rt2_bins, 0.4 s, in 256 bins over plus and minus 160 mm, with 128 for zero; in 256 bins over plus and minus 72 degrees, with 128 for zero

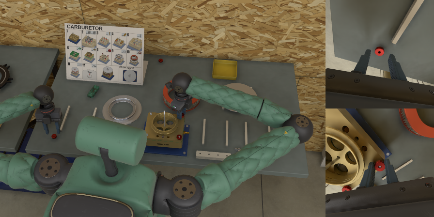R 570 -145 116, 0 0 -100, 93 -38 0, 23. L 415 445 41, -22 -5 -97, 24 -97 0, 42. Base. Camera -575 -334 1512, 63 15 -76, 21 -98 -2

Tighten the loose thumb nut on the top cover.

0 128 128 128 128 128 57 255 128 128 128 128 128 128 157 128 128 128
